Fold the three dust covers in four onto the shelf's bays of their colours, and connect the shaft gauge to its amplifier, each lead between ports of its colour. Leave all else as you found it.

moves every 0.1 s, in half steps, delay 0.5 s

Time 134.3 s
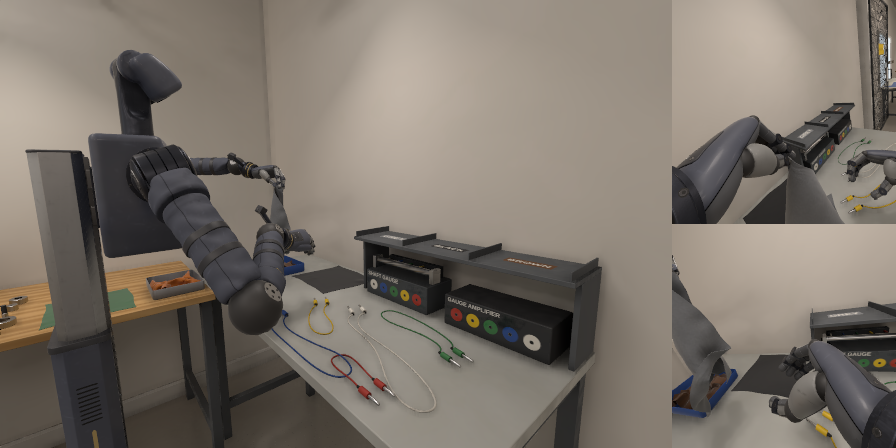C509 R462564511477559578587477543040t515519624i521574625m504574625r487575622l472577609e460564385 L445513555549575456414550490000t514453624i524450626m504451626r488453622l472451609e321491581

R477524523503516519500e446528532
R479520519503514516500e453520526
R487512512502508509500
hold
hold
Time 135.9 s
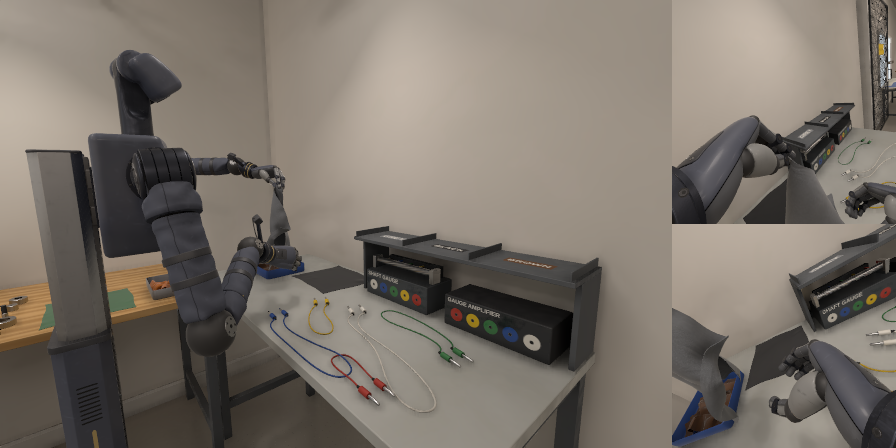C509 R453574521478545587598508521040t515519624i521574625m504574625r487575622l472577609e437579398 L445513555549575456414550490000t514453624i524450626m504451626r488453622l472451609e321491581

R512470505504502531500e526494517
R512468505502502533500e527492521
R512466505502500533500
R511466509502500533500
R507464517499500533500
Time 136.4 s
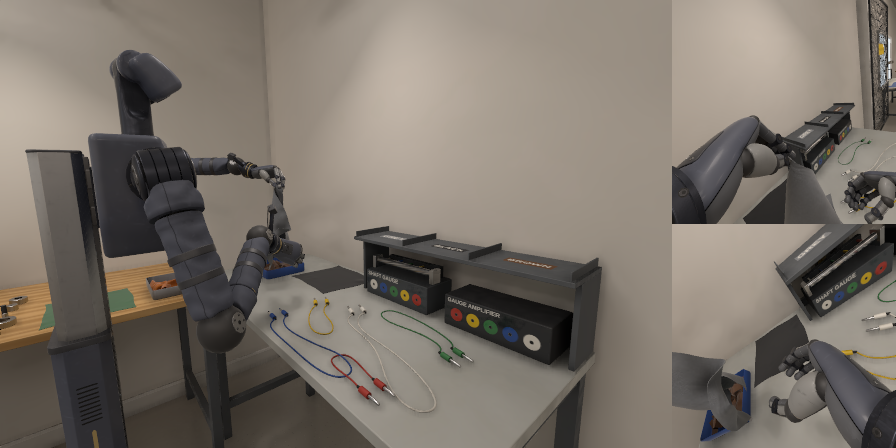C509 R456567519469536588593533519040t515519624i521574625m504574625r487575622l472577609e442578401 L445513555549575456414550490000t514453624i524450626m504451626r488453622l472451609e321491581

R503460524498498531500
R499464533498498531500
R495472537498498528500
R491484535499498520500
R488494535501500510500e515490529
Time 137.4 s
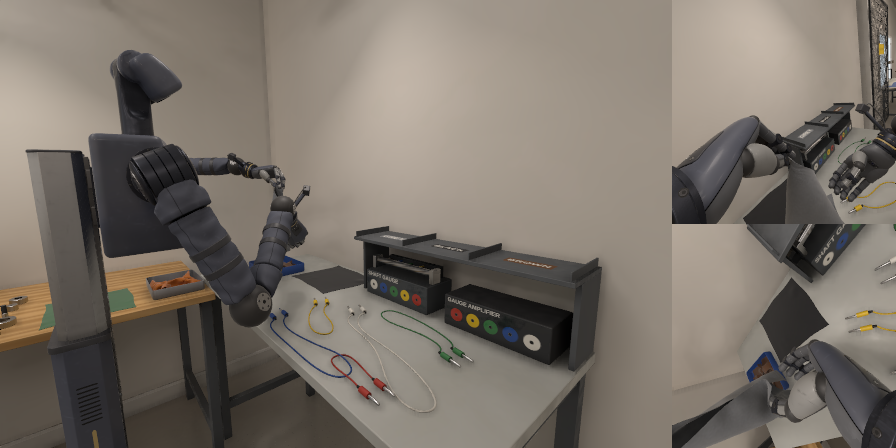C509 R458550530455514588562576520040t515519624i521574625m504574625r487575622l472577609e451574421 L445513555549575456414550490000t514453624i524450626m504451626r488453622l472451609e321491581

hold
hold
hold
hold
Rt500504500i500496500m500496500r500495500l501495500
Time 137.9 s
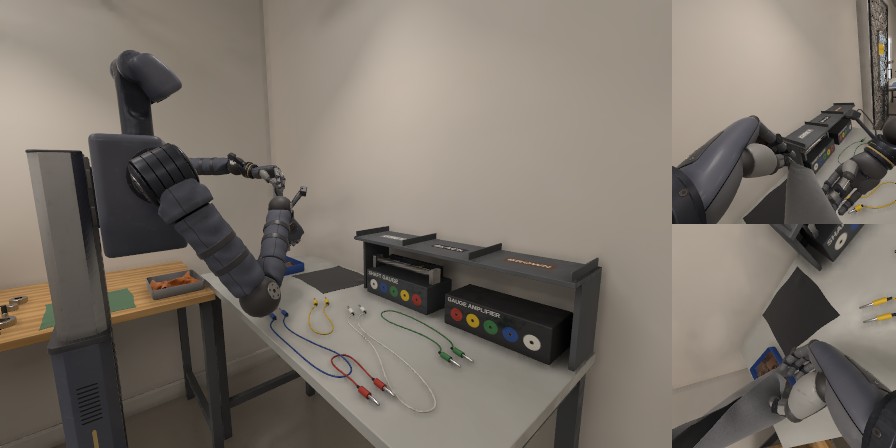C509 R453551539455514588562576520040t515519624i521574625m504574625r487575622l472577609e456571426 L445513555549575456414550490000t514453624i524450626m504451626r488453622l472451609e321490581

Rt500505500i500495500m500495500
Rt500505500i500495500m500495500r500495500l500495500
Rt500504500i500495500m500495500r500494500l500495500
Rt500504500i500495500m500495500r500495500l500495500
Rt500504500i500495500m500495500r500494500l500495500
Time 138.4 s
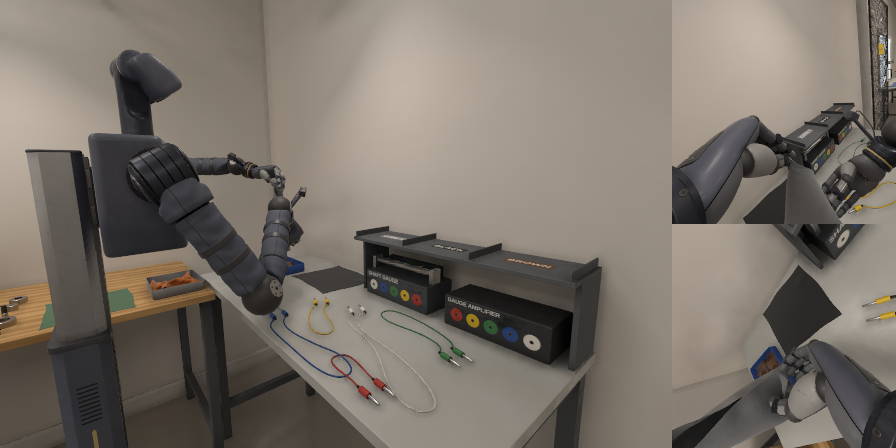C509 R453551539455514588562576519040t515519624i521574625m504574625r487575622l472577609e456571426 L445513555549575456414550490000t514453624i524450626m504451626r488453622l472451609e321490581

Rt500504500i500495500m500495500r500494500l500495500
Rt500504500i500495500m500495500r500494500l500495500
Rt500504500i500495500m500495500r500494500l500495500
Rt500504500i500495500m500495500r500494500l500495500
Rt500505500i500495500m500495500r500494500l500495500
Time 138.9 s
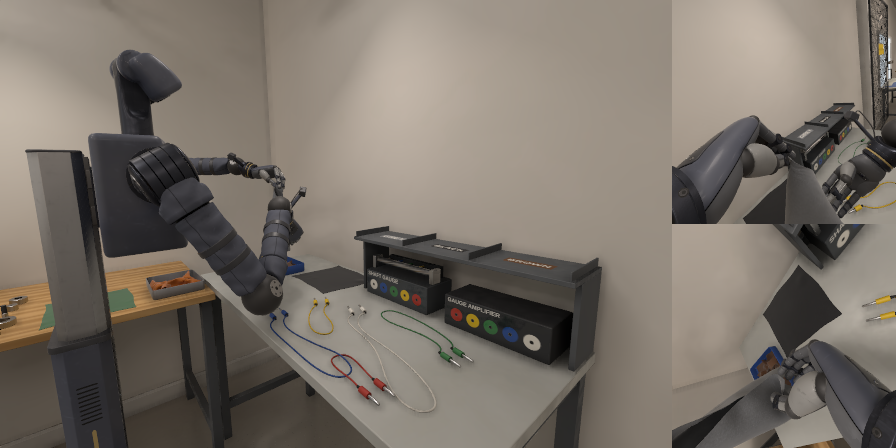C509 R453551539455514588562576519024t515526624i521566625m504565625r487565622l473568609e456571426 L445513555549575456414550490000t514453624i524450626m504451626r488453622l472451609e321490581

Rt500505500i500494500m500495500r500494500l500495500
Rt500505500i500494500m500495500r500494500l500495500
Rt500505500i500494500m500495500r500494500l500495500
Rt500505500i500494499m500495500l500495500
Rt500505500i500494499m500494500l500495500
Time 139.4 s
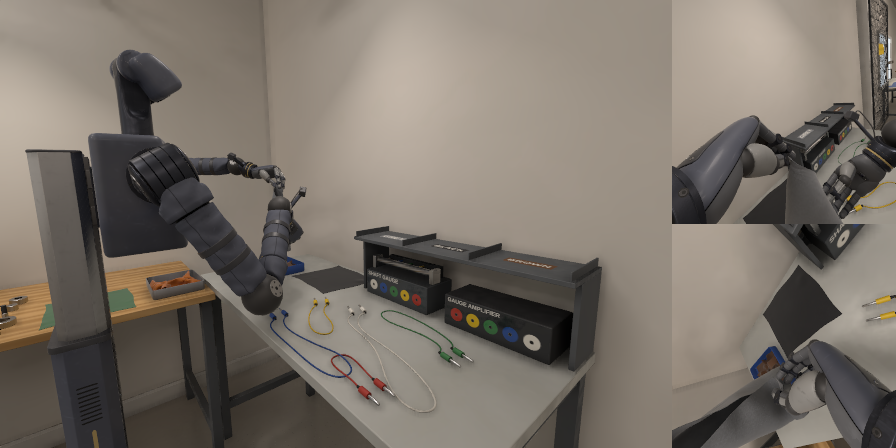C509 R453551539455514588562576519010t515532624i521558626m504558625r487556622l472560609e456571426 L445513555549575456414550490000t514453624i524450626m504451626r488453622l472451609e321490581

Rt500507499l501496500
Rt500508498m500497498
Rt501515495i499491497m501496497
Rt502521492i498488495m501494496
Rt502521492i498487495
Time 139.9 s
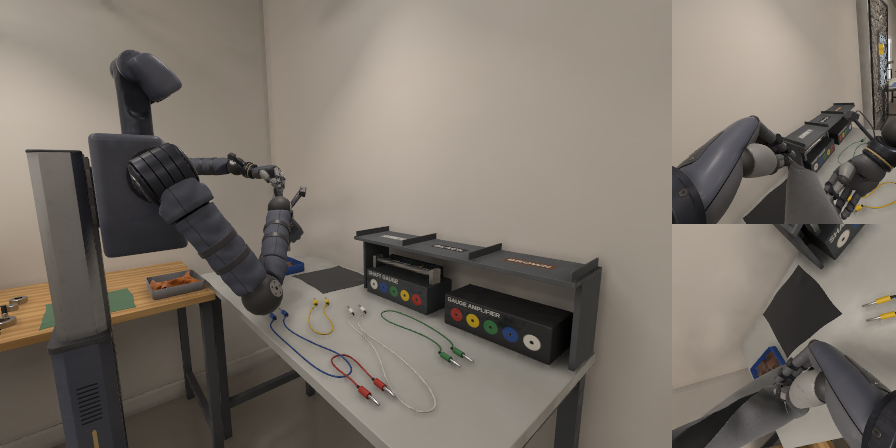C509 R453551539455514588562576519000t515537625i521552626m504551626r487548622l472552609e456571426 L445513555549575456414550490000t514453624i524450626m504451626r488453622l472451609e321490581

Rt503521492
hold
hold
hold
hold
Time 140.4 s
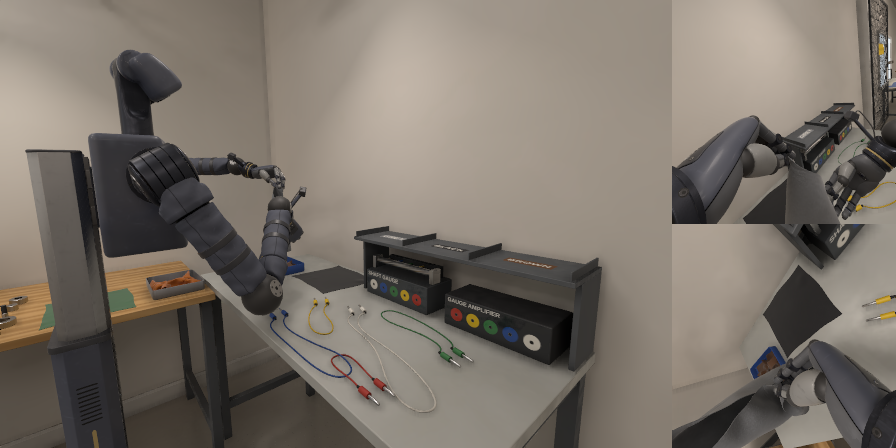C509 R453551539455514588562576519000t514539625i521550626m504550626r487547622l473549609e456571426 L445513555549575456414550490000t514453624i524450626m504451626r488453622l472451609e321490581

hold
hold
hold
hold
hold
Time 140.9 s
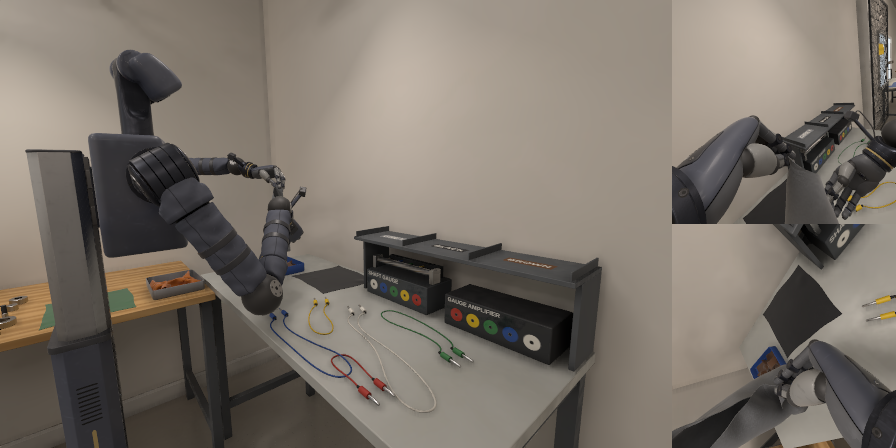C509 R453551539455514588562576519000t514539625i521550625m504550626r487547622l473549609e456571426 L445513555549575456414550490000t514453624i524450626m504451626r488453622l472451609e321490581

R503500495499496496500 L497502503500498503500
R506498492498494489500 L494502502501496504500
R508496491497492484500 L493502504501494504500
R508496491497490481500 L493504504498494504500
R510496491497488481500 L491504505498496504500
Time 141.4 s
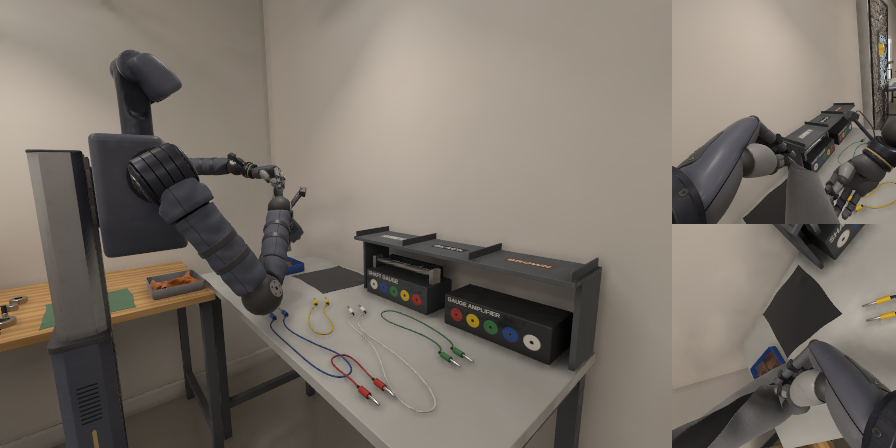C509 R453551539455514588562576519000t514539625i521550625m504550626r487547622l473549609e456571426 L445513555549575456414550490000t514453624i524450626m504451626r488453622l472451609e321490581

R510494491497488481500 L491506505500496506500
R512496489497490481500 L493506507501494507500
R512494489496490480500 L493506507500494506500
R511492488496488480500 L491506505500494506500
R509492489497486479500 L491508508500494506500
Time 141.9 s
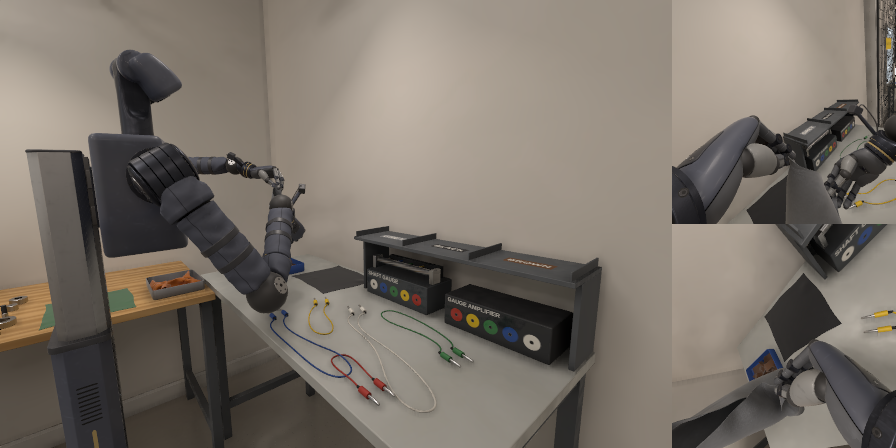C509 R455551537451522584570568523000t514539625i521550625m504550626r487547622l473549609e461568424 L443514556548576457413547486000t514453624i524450626m504451626r488453622l472451609e319490580

R512494489496486477500 L491508508500494506500
R512492489496488477500 L493510507501494507500
R511490488496486477500 L493508507501494507500
R509490486496486477500 L491510505501494507500e493506498
R506490486494486476500 L493510507500492506500e494514500
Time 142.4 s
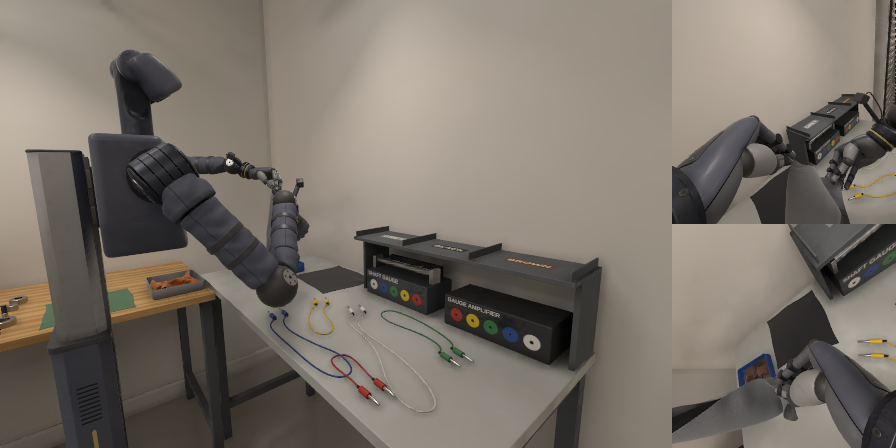C509 R458550534447534578578556528000t514539625i521550625m504550626r487547622l473549609e467563421 L441516558546579459411542481000t514453624i524450626m504451626r488453622l472451609e317489579

R508490488494486476500 L492510509500492506500
R508488491494486476500 L492512509498492507500
R509488489496486477500 L494514508501494507500
R508486491497486476500 L495514507501494507500
R506486489496486474500 L495516507498494507500
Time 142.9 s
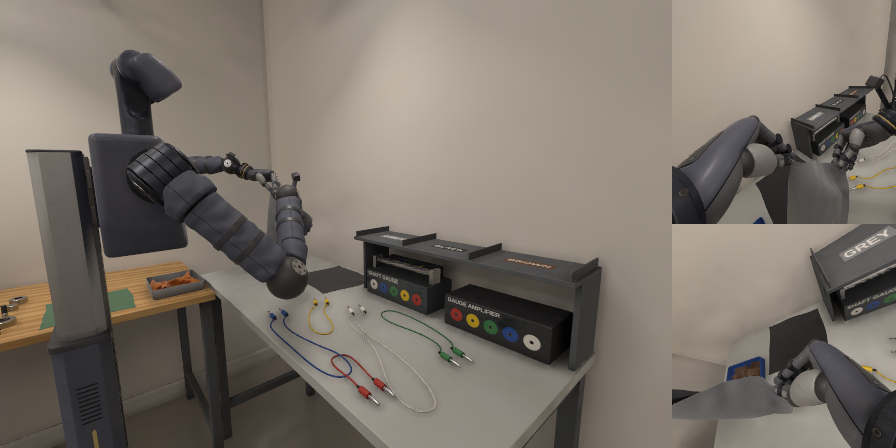C509 R461548530447549569584539537000t514539625i521550625m504550626r487547622l473549609e474558419 L438519560544582462410537476000t514453624i524449626m504451626r488453622l472451609e316490578

R506484489494486476500 L495516507498492507500
R506486492496486477500 L497516508501492507500
R505488493496486477500 L497516505501494507500
R505488490496486477500 L498518504500494506500
R505486490496488477500 L496518504500494506500
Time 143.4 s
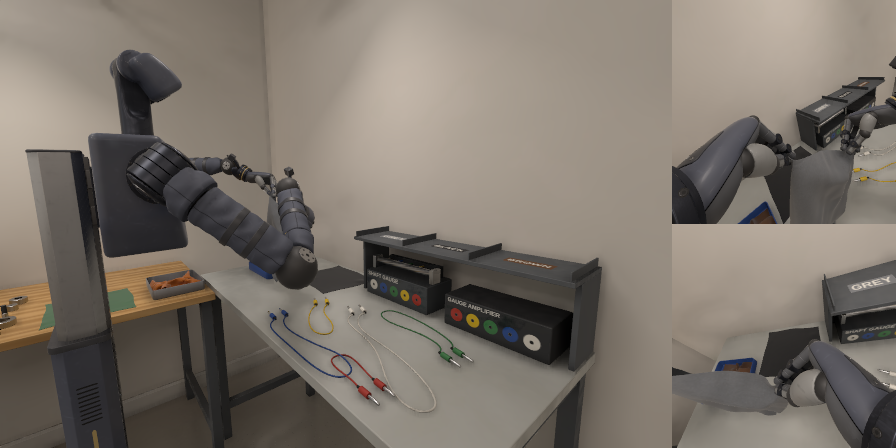C509 R463546527452563560586521547000t513539625i521549625m504550626r487547622l473549609e479551418 L437523562541584465410531470000t514453624i524449626m504451626r488453622l472451609e315491578

R503486492497488479500e517474495 L496518504500494506500
R503486492496488480500 L496516504500494506500
R505484493496488480500 L496516504500494506500
R503484495496488480500 L496516504500494506500
R502484496497488481500 L497516503500494506500
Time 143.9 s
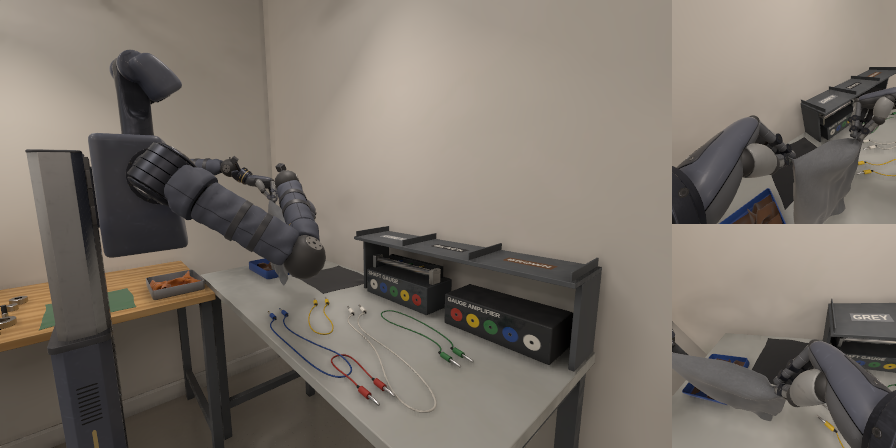C509 R465543524460576552582505557000t513539625i521549625m504550626r487547622l473549609e483546418 L436527564538586467410526464000t514453624i524449626m504451626r488453622l472451609e315491578

R502486496497490481500 L497516503500494506500
R500488494497490481500 L499514501500496506500
R503488495497490484500 L499514501501496504500
R503488495497492487500 L499512501500496503500
R503492497498496491500
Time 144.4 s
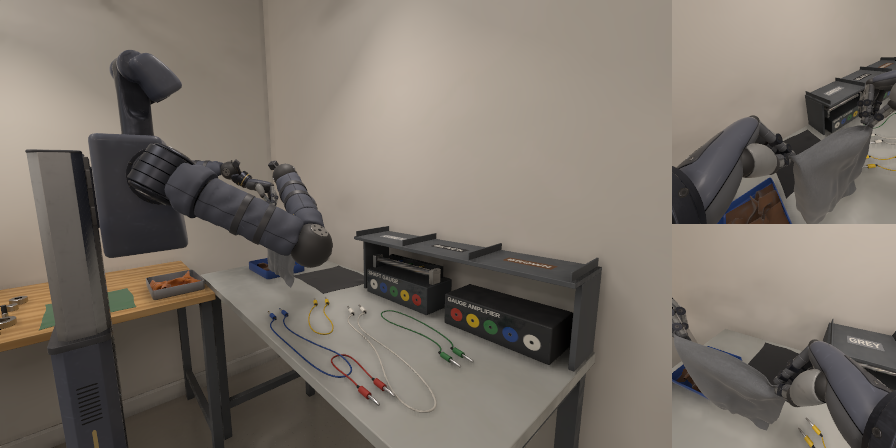C509 R466539523470584545575492566000t513539625i521549625m504550626r487547622l473549609e487539418 L434532565535588468411521459000t514453624i524449626m504451626r488453622l472451609e316491579

L499502499
hold
R499500499
hold
hold
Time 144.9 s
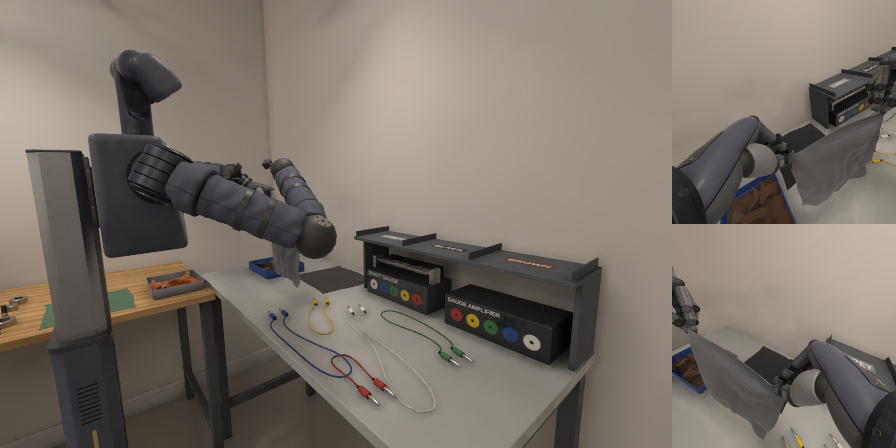C509 R467536521479589540567484572000t513539625i521549625m504550626r487547622l473549609e489535418 L434536566533589469412517456000t514453624i524449626m504451626r488453622l472451609e316491579

R500500500
hold
hold
hold
hold
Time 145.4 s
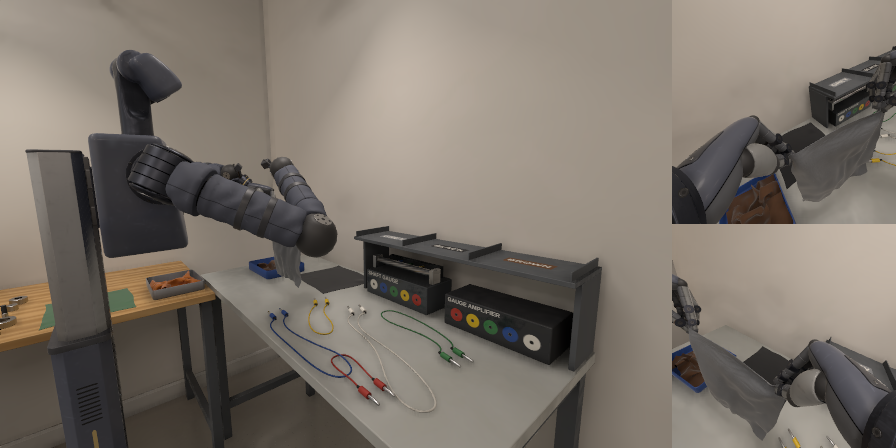C509 R467536521480589540567483572000t513539625i521549625m504550626r487547622l473549609e489535418 L434536566533589469412517456000t514453624i524449626m504451626r488453622l472451609e316491579

hold
hold
hold
hold
R493502493497500503500 L492500494498500504500
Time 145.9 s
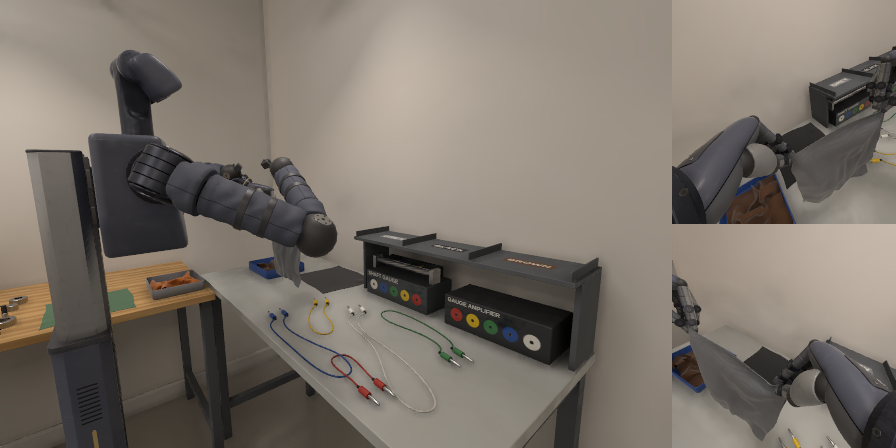C509 R467536521480589540567483572000t513539625i521549625m504550626r487547622l473549609e489535418 L434536566533589469412517456000t514453624i524449626m504451626r488453622l472451609e316491579

R485504486494500505500 L484502488497500508500
R483504483493500507500 L478504485497500511500
R480504483491500508500 L475506484495500512500
R476506482490500509500 L475508484494500511500
R476506482490500509500 L478508485494500511500
R476506482490500509500 L477508483494500514500
R474506480490498509500 L474508480494500514500
R474510480490498509500 L474508477492500512500
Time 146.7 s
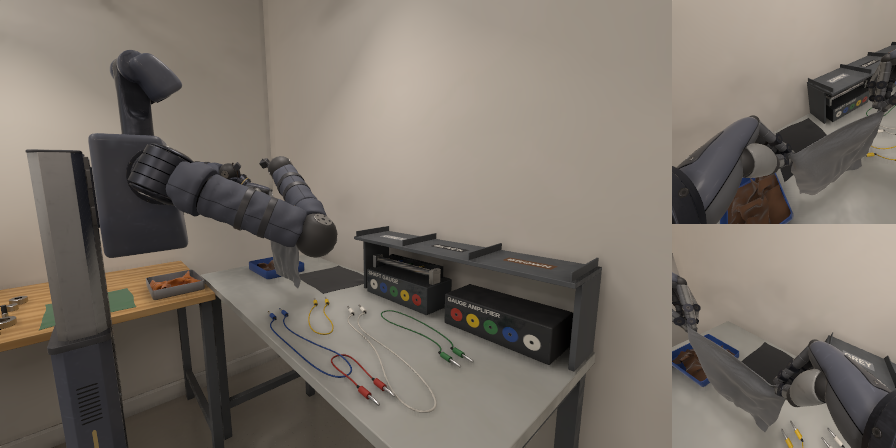C509 R463537519476590536568489573000t513539625i521549625m504550626r487547622l473549609e489535418 L430537563528590467411511455000t514453624i524449626m504451626r488453622l472451609e315492578

R470512478490500509500 L474510477494500511500
R467516475491500508500 L470512476495500510500
R469518474493500507500 L468514473495500510500
R470520476493500507500 L470516476495500510500
R476520482493500507500 L478520482497500508500
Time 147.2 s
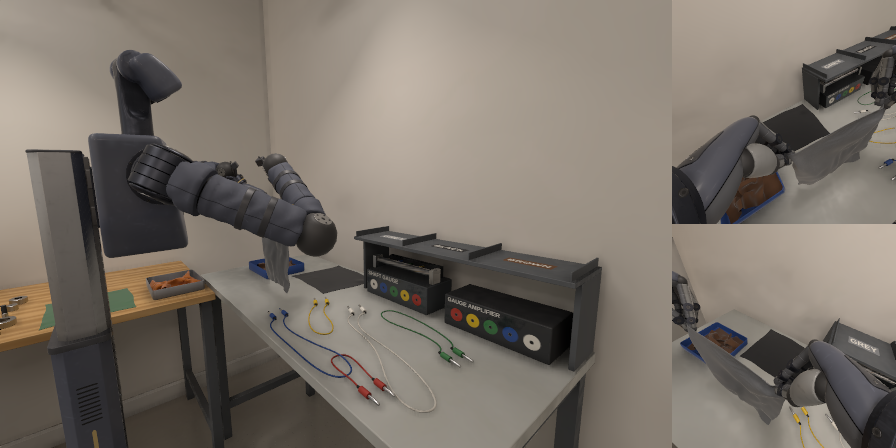C509 R456539513468591528568502573000t513539625i521549625m504550626r487547622l473549609e488535420 L423539558518591462411498455000t514453624i524449626m504451626r488453622l472451609e313493578

R489524494494500505500 L493524493497500508500
R504526504494498505500 L507526505497500505500
R520526517496498504500 L520528514497500505500
R528526523497500503500 L527528519
R530524524 L530526522500500503500
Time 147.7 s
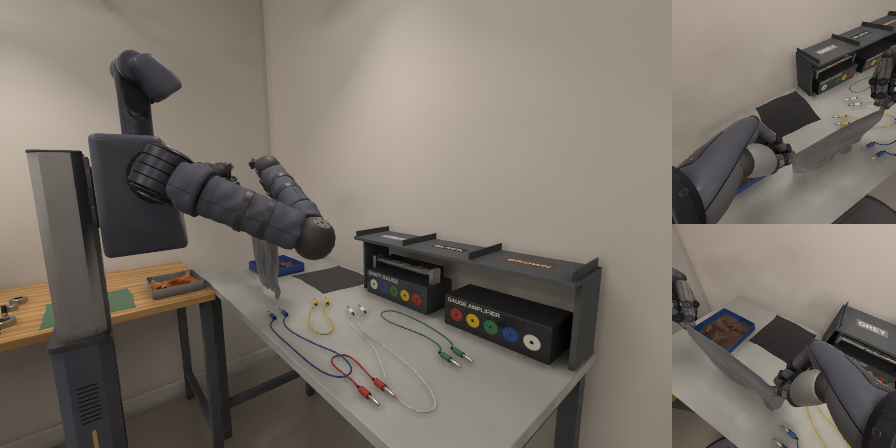C509 R448543507462590521568512573000t513539625i521549625m504550626r487547622l473549609e487538419 L415543551510590458412488455000t514453624i524449626m504451626r488453622l472451609e309496576

R527522521 L527522521
R529518520500500500500e501498499 L527518521500500500500
R529516520 L527518521
R529516520 L526518520
R526520517 L524520518
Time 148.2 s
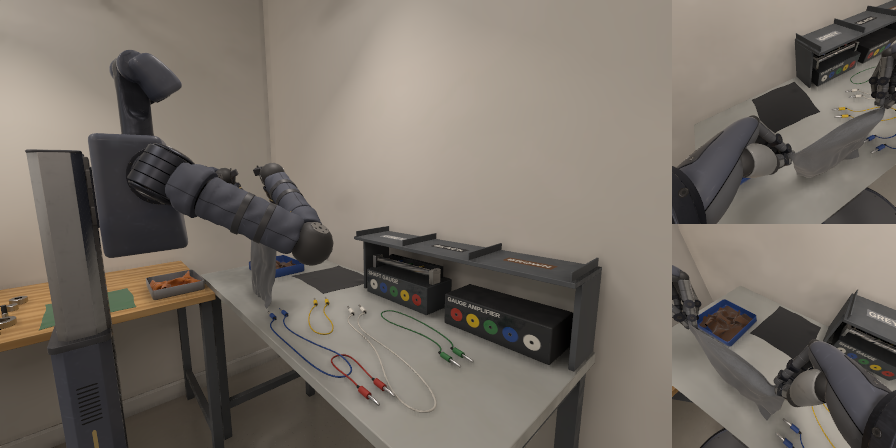C509 R451550510458589517567518572000t513539625i521549625m504550626r487547622l473549609e486541418 L419550554505589456412483455000t514453624i524449626m504451626r488453622l472451609e317493579

R525522516 L520520517
R523522514501500499500 L519518515500500497500
R520520514503500497500 L520518514502500496500
R520520514 L523520514
R519518512501500499500 L520520514501500499500
